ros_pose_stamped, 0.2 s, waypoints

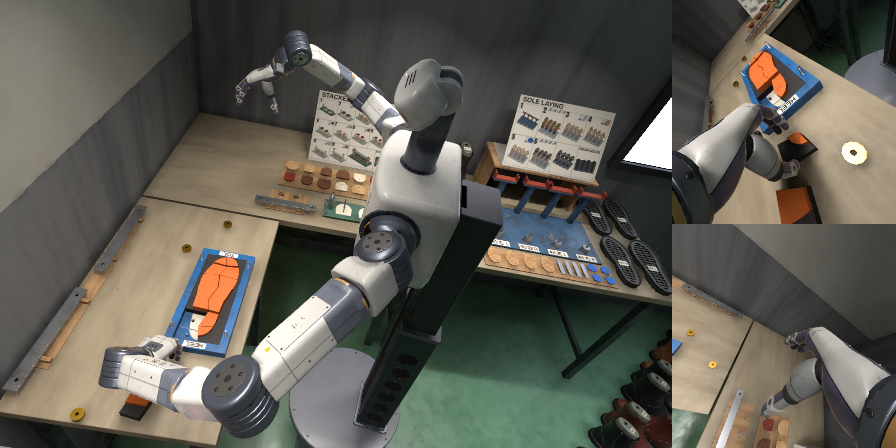R 538 -317 432, 0 0 -100, 100 0 0, 96, tips 15 -12 123, 21 106 124, 4 106 125, -13 107 122, -28 104 102. L 494 357 47, 0 0 -100, -1 100 0, 53, tips 15 -15 124, 24 -82 125, 7 -83 125, -10 -40 65, -21 -39 59. Camera 127 777 1066, 6 -73 -68, -96 -24 16
right_pose: {position: {x: 0.5379, y: -0.3173, z: 0.4319}, orientation: {x: -0.707, y: -0.707, z: 0.000, w: 0.000}}
right_gripper: {position: 0.0960}
right_thumb: {thumb_x: 0.0150, thumb_y: -0.0120, thumb_z: 0.1231}
right_index: {index_x: 0.0211, index_y: 0.1056, index_z: 0.1242}
right_middle: {middle_x: 0.0040, middle_y: 0.1062, middle_z: 0.1253}
right_ring: {ring_x: -0.0125, ring_y: 0.1067, ring_z: 0.1216}
right_little: {little_x: -0.0281, little_y: 0.1044, little_z: 0.1022}
left_pose: {position: {x: 0.4938, y: 0.3569, z: 0.0473}, orientation: {x: -0.007, y: 1.000, z: 0.000, w: 0.001}}
left_gripper: {position: 0.0527}
left_thumb: {thumb_x: 0.0152, thumb_y: -0.0147, thumb_z: 0.1243}
left_index: {index_x: 0.0239, index_y: -0.0823, index_z: 0.1254}
left_middle: {middle_x: 0.0066, middle_y: -0.0826, middle_z: 0.1253}
left_ring: {ring_x: -0.0100, ring_y: -0.0403, ring_z: 0.0654}
left_little: {little_x: -0.0213, little_y: -0.0392, little_z: 0.0588}

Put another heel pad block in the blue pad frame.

right_pose: {position: {x: 0.5379, y: -0.3172, z: 0.4319}, orientation: {x: -0.707, y: -0.707, z: 0.000, w: 0.000}}
left_pose: {position: {x: 0.4936, y: 0.3560, z: 0.0423}, orientation: {x: -0.007, y: 1.000, z: 0.000, w: 0.001}}
left_gripper: {position: 0.0517}
left_thumb: {thumb_x: 0.0152, thumb_y: -0.0117, thumb_z: 0.1243}
left_index: {index_x: 0.0239, index_y: -0.0813, index_z: 0.1254}
left_middle: {middle_x: 0.0066, middle_y: -0.0816, middle_z: 0.1253}
left_ring: {ring_x: -0.0100, ring_y: -0.0403, ring_z: 0.0664}
left_little: {little_x: -0.0213, little_y: -0.0392, little_z: 0.0598}
